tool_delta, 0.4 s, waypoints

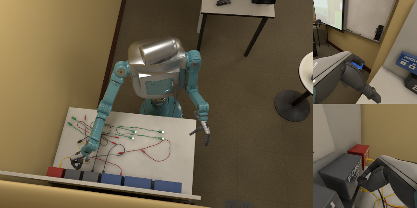R -600 1606 210, -12 76 -64, -99 -2 16, 2, tips 14 35 124, 16 58 125, 6 45 63. L 210 1588 386, -55 58 -61, -74 0 67, 96, tips 15 12 123, 21 -106 124, 4 -106 125. Base. Camera 1781, -4 92 38, 100 4 0

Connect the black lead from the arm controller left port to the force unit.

R512496509500501500498t507532484i507467482m500500500 L500499502500500500500 B500500500
